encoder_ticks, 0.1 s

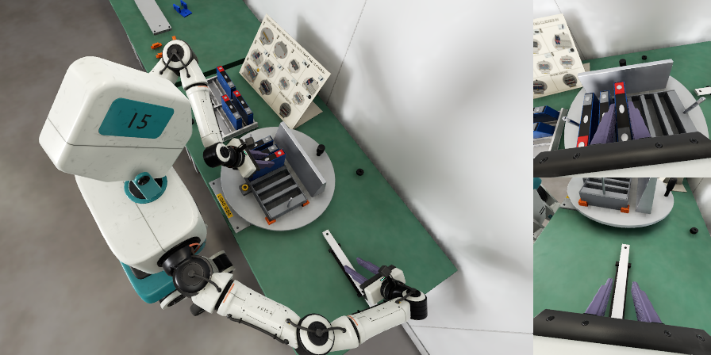R joints 87 64 -100 46 -48 88 -106, 495 -476 72, 7 57 -82, 99 -11 0, 44. L joints 115 12 -107 125 -121 80 113, 454 -10 172, 70 -9 -70, -12 -99 1, 27. Torso joints 320. Base. Camera 106 -384 1096, 30 31 -90, 81 -59 6
3039,2777,908,2572,1507,3055,845,44,3351,2182,826,3468,669,2961,3336,27,320,0,0,2048

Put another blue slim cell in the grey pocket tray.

3037,2778,908,2573,1508,3053,844,44,3336,2172,805,3469,639,2959,3357,0,321,0,0,2048
